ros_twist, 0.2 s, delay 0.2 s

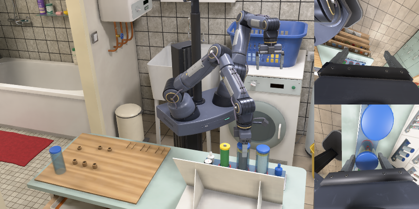R 537 -121 147, 0 0 -100, 85 -53 0, 70. L 248 281 352, 17 -11 -98, 56 83 0, 110. Base. Camera 1595 -1024 1125, -80 37 -47, 46 89 -8

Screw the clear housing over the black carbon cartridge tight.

right_twist: {linear: {x: 0.000, y: 0.000, z: 0.002}, angular: {x: 0.00, y: 0.00, z: 2.06}}
right_gripper: {position: 0.070}
left_twist: {linear: {x: 0.000, y: 0.000, z: 0.000}, angular: {x: 0.00, y: 0.00, z: 0.00}}
left_gripper: {position: 0.110}
cmd_vel: {linear: {x: 0.000, y: 0.000}, angular: {z: 0.00}}
